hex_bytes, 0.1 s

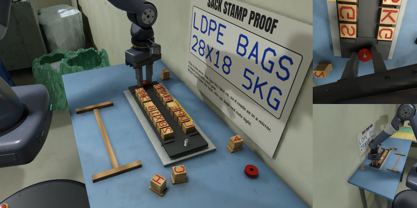R -42 414 701, 0 100 0, -73 0 -68, 28. Camera 460, 0 59 81, 100 1 0

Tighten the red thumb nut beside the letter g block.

800800800800800800DB4
